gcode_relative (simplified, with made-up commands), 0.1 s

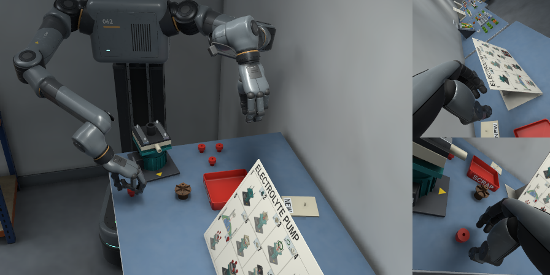R 612 43 56, -1 0 -100, 10 99 0, 41, tips 17 18 124, 26 75 125, 6 75 125, -13 40 66. L 655 397 367, -1 0 -100, -94 -34 1, 24, tips 17 -26 124, 25 -67 124, 6 -67 124, -13 -41 66. Base. Camera 1760 263 1066, -82 1 -58, 0 100 2

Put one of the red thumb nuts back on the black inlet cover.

T1 G91 G1 X-7.2 Y0.2 Z-5.5 A0.0 B0.0 C0.0 S37.1
T1 M100 (thumb) -0.1 2.9 0.0
T1 M100 (index) 0.4 -2.9 0.0
T1 M100 (middle) 0.0 -3.5 -0.2
